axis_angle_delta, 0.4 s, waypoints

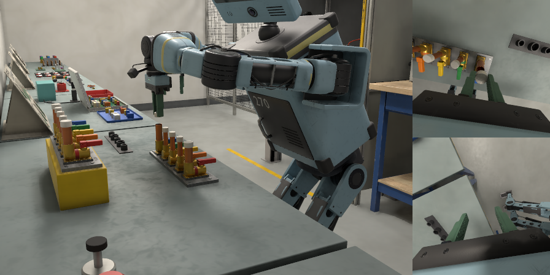R 308 -433 162, 0 0 -100, -99 16 0, 60. L 483 -83 150, 0 0 -100, 1 -100 0, 26. Base. Camera 878 1205 408, -39 -89 -25, -91 40 -1

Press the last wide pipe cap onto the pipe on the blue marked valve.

right position: 0.0 0.2 0.1; rotation: -0.75 -0.60 -0.28 0.1
left position: 0.0 0.2 0.0; rotation: -0.99 0.07 0.12 0.2; gripper: 2.2
base: 0.0 0.1 0.0
